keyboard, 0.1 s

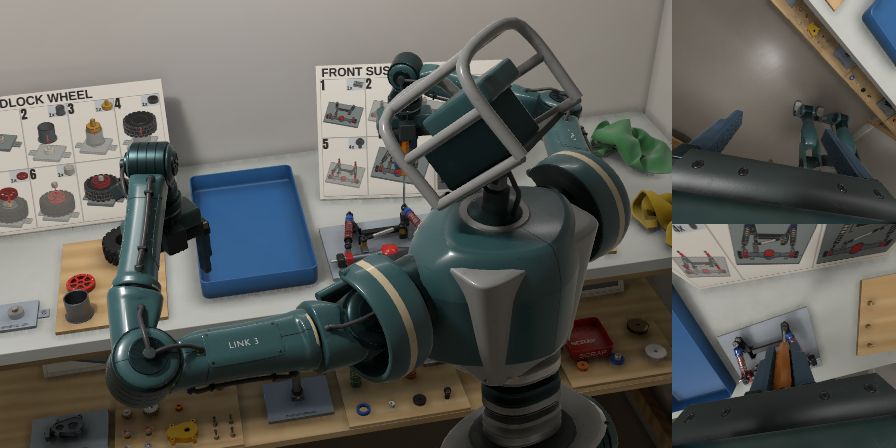R 106 1048 1690, 0 100 0, 100 0 8, 20. L -283 905 1139, 0 100 0, 79 0 62, 110. Base. Camera 1213, -2 58 81, 100 3 0

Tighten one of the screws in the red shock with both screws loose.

R> q12 x5
